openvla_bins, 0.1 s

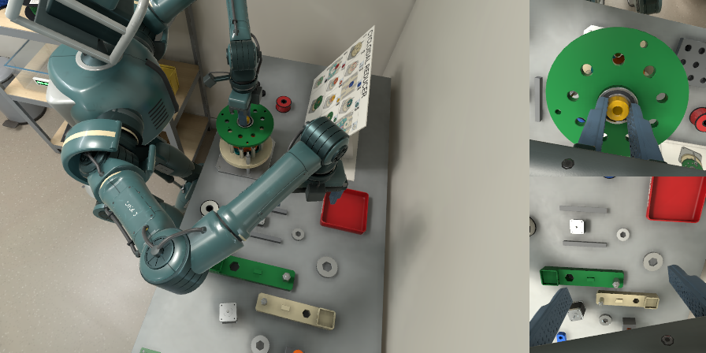R 88 49 694, -4 51 86, 100 -3 6, 110. L -56 -167 902, -3 51 86, 25 -83 50, 23. Base. Camera 883, 3 -51 -86

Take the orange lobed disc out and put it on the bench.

128 128 128 128 128 128 255 130 115 130 128 128 128 33 128 128 128
